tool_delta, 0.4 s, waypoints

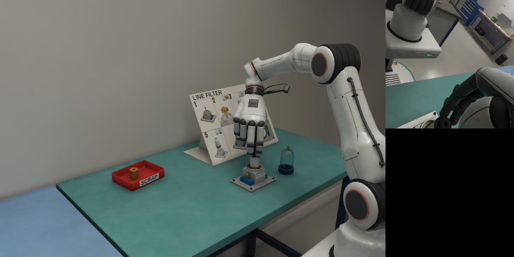R 222 489 1175, -2 100 -3, -24 -3 -97, 19, tips 21 46 176, 34 86 178, 8 86 178, -14 61 80, -31 60 72. Base. Camera 614, 0 33 94, 100 0 0

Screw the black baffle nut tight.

R502501500499502462507t500496500i500504500m500505500r500500501l500500501 B500500500
